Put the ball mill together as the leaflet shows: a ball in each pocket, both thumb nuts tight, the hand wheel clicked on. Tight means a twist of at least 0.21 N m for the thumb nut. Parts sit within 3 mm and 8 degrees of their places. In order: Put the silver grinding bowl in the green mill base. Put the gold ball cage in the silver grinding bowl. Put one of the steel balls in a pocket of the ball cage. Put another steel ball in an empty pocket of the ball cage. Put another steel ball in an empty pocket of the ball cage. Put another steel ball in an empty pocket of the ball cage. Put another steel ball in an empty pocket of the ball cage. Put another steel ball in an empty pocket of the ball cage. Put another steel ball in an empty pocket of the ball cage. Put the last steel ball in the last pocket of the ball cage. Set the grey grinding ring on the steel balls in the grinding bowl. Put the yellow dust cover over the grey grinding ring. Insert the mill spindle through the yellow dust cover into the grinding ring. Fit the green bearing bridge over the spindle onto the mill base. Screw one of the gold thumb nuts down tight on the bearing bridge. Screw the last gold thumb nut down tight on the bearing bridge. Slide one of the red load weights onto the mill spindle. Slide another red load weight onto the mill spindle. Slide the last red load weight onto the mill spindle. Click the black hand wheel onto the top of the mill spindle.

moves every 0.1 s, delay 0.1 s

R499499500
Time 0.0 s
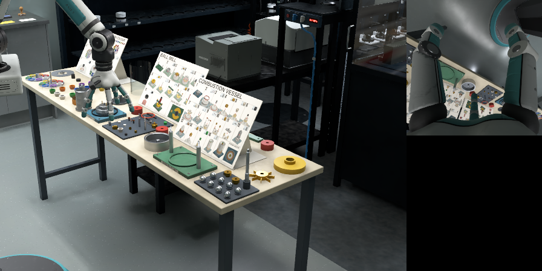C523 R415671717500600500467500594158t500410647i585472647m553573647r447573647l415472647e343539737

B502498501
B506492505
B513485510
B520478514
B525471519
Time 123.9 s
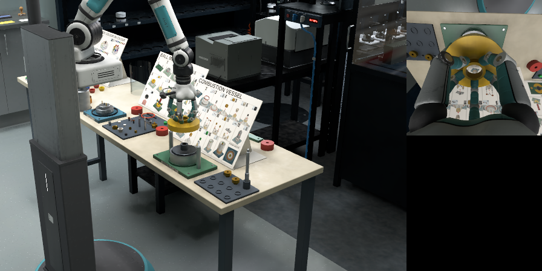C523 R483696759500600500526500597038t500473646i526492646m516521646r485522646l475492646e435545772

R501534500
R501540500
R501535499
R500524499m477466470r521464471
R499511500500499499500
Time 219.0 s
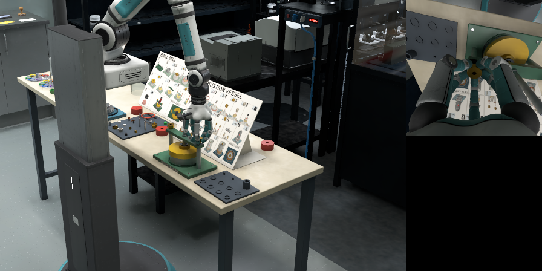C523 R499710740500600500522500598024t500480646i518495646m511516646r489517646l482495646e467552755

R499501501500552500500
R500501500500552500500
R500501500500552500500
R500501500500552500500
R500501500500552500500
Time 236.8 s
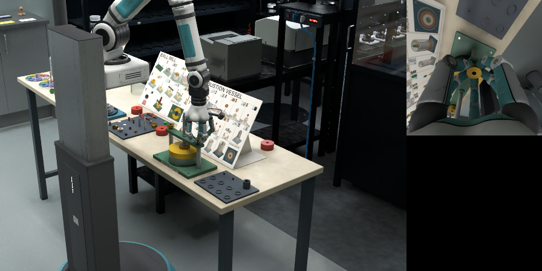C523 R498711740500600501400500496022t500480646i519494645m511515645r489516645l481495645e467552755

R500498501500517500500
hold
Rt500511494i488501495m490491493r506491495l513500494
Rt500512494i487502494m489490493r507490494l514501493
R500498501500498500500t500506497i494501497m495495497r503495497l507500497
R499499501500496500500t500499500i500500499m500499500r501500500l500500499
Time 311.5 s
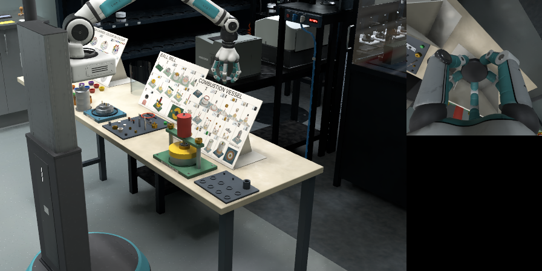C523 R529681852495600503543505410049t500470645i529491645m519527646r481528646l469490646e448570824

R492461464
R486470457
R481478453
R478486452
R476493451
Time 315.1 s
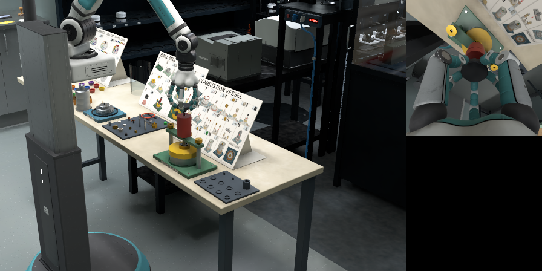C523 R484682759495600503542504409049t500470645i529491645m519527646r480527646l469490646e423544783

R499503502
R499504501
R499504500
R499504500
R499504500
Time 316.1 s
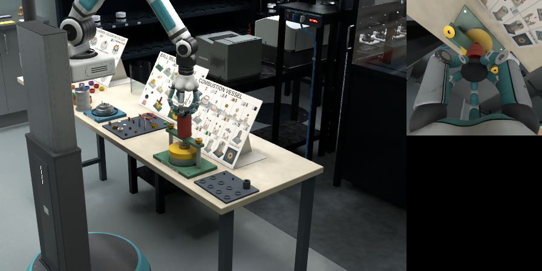C523 R484687759495600502542504409049t500470645i529491645m519527645r480527646l469490645e426546782

hold
Rt500533480i458513469m473462468r527462468l544514468
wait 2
R498508501
R498510501
hold
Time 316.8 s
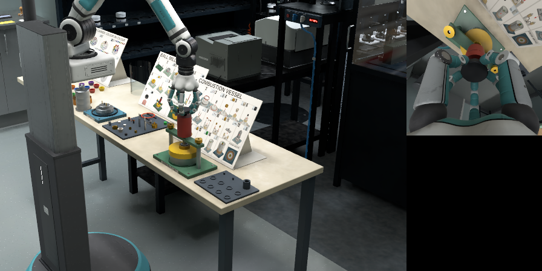C523 R484687760496600502542504409048t500470645i529491645m519527645r481528645l470490645e426546782

hold
R498503501
R498497501
R499497500
R499497500
hold
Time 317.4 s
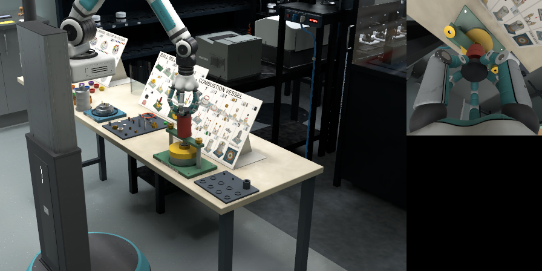C523 R484687760495600502542504409049t500470645i529491645m519527645r481528646l470490645e426546782

hold
R499497501t500518491i476508487m484478487r516478487l525508487
R500497501t500499500i499500500m500499500r500499500l501500500
Ri500500501m500500501r500500501l500500501
R498498500i500500499m500500499r500501500l500500499
Rt500500499i500500499m500500499l500500499
R498497500m500500499r500500499
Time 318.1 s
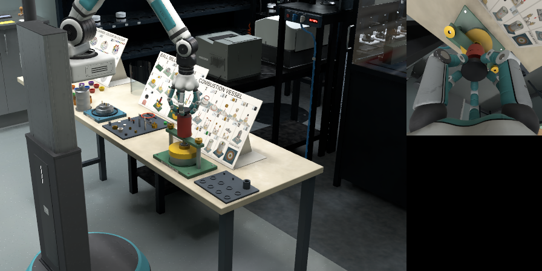C523 R484686760495600502542504409053t500467646i532490646m520528647r479530647l467489647e426546782

R499487500t500496500i504499500m502503500r498503500l496499500
R499476501t500490501i510497500m505507500r494507500l491497500
R497465501t500487501i513496500m507509500r492509500l489497500
R494459502t500487501i513496501m507510501r492509500l488496501
R484461506t500488501i512496501m507510501r493509500l489497501
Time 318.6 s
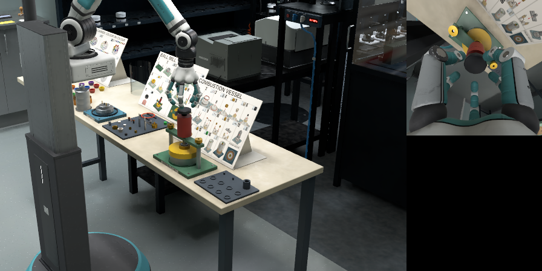C523 R484677760495600502542504409069t500458646i540487646m525534646r475536647l460487646e420542784

R473468510t500488500i511496500m507510500r493509500l489496500
R464478513i508497500l492497500
R460489515r498503500
R467499512r499501500
R478505508l499500500
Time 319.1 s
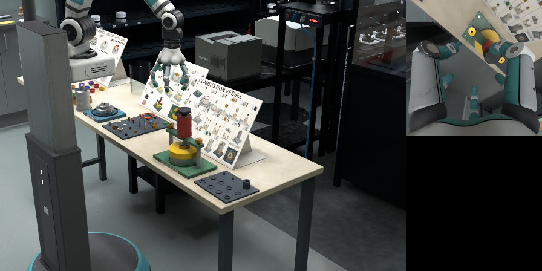C523 R469662765496600502542504409099t500442646i554482646m534547646r466546647l446482647e400532792

R489505504
hold
hold
hold
hold
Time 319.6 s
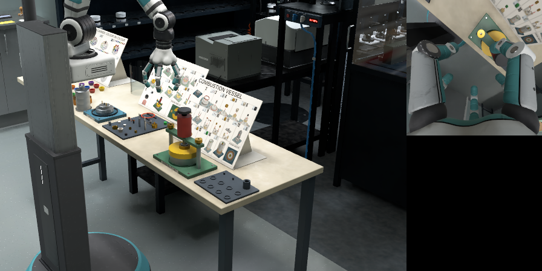C523 R463664768495600503542504409100t500442646i555482646m534547646r466547647l445482647e397531793

hold
hold
hold
hold
hold
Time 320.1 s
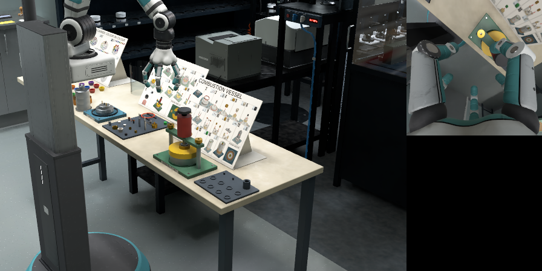C523 R463664768495600503542504409100t500442646i555482646m534547646r466547647l445482647e397531793

hold
hold
hold
hold
hold
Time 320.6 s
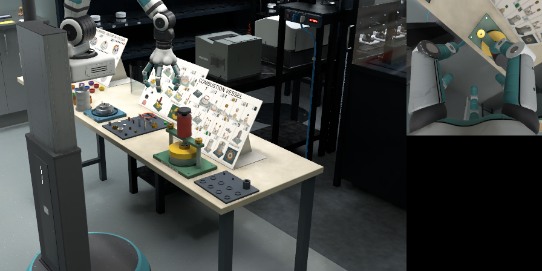C523 R463664768495600503542504409100t500442646i555482646m534547646r466547647l445482647e397531793

done
